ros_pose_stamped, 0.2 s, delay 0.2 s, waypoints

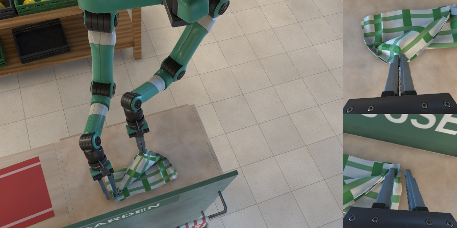R 484 -294 1163, 67 14 -73, 20 -98 0, 22. L 349 -138 1194, 50 6 -86, 11 -99 0, 2. Base. Camera 810 -250 2488, -41 19 -89, 27 96 8
right_pose: {position: {x: 0.4841, y: -0.2937, z: 1.1632}, orientation: {x: -0.926, y: -0.094, z: -0.363, w: 0.037}}
right_gripper: {position: 0.0224}
left_pose: {position: {x: 0.3486, y: -0.1378, z: 1.1938}, orientation: {x: -0.964, y: -0.051, z: -0.262, w: 0.016}}
left_gripper: {position: 0.0020}
base: {forward: 0.0000, left: 0.0000, turn_left: 0.000}

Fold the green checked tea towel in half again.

right_pose: {position: {x: 0.4842, y: -0.2931, z: 1.1629}, orientation: {x: -0.927, y: -0.094, z: -0.362, w: 0.037}}
left_pose: {position: {x: 0.3560, y: -0.1336, z: 1.1998}, orientation: {x: -0.964, y: -0.052, z: -0.261, w: 0.013}}
left_gripper: {position: 0.0015}
base: {forward: 0.0000, left: -0.0004, turn_left: 0.000}
